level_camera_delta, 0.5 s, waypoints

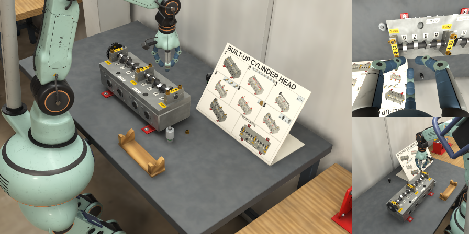R -24 908 1446, -1 100 6, -8 -6 99, 24, tips 0 -20 146, 17 10 146, -17 10 147. Base. Camera 1988, 1 62 78, 100 -1 0

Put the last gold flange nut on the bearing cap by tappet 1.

R570595430500456498499t500500500i500500500m500500500
